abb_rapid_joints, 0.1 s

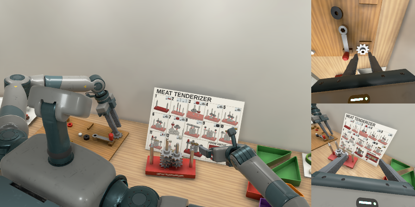R joints 96 77 -100 128 -113 31 -156, 608 -273 228, 65 53 -54, 63 -78 0, 128. L joints 85 49 -95 90 -83 64 -34, 677 262 60, 11 -32 -94, 95 31 0, 40. Torso joints 736. Base. Camera -460 -565 1169, 73 39 -57, 49 -87 2
T_ROB_R: MoveAbsJ [95.8,76.7,-100.4,127.9,-112.5,30.6,-155.6], vmax, fine, tool0;
T_ROB_R: g_MoveTo 128.0;
T_ROB_L: MoveAbsJ [84.6,48.9,-95.0,89.9,-82.6,63.8,-33.8], vmax, fine, tool0;
T_ROB_L: g_MoveTo 40.4;
Set_torso [736.3];
Set_base [0.0,0.0,0.0];

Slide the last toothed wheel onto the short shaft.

T_ROB_L: MoveAbsJ [83.9,48.8,-95.1,89.5,-82.9,63.2,-34.2], vmax, fine, tool0;
Set_base [-0.2,0.2,0.0];
